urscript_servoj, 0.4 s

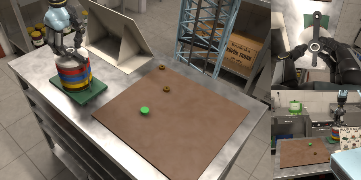R joints 8 52 -16 77 15 52 -19, 824 -247 204, 0 0 -100, 99 -15 0, 51, tips 0 -40 176, 30 17 177, 0 35 178, -30 18 178. Torso joints 667. Base. Camera 1326 393 718, -60 -40 -69, -55 84 -1
servoj([0.1460, 0.9132, -0.2765, 1.3510, 0.2698, 0.9160, -0.3365])
rq_move(170)
set_thumb([0.000, -0.040, 0.176])
set_index([0.030, 0.017, 0.177])
set_middle([0.000, 0.035, 0.178])
set_ring([-0.030, 0.018, 0.178])
set_torso([0.667])
set_base([0.000, 0.000, 0.0000])

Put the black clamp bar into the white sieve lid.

servoj([0.1470, 0.9184, -0.2749, 1.3520, 0.2706, 0.9093, -0.3369])
rq_move(195)
set_thumb([0.000, -0.029, 0.174])
set_index([0.030, 0.013, 0.175])
set_middle([0.000, 0.028, 0.177])
set_ring([-0.030, 0.013, 0.176])
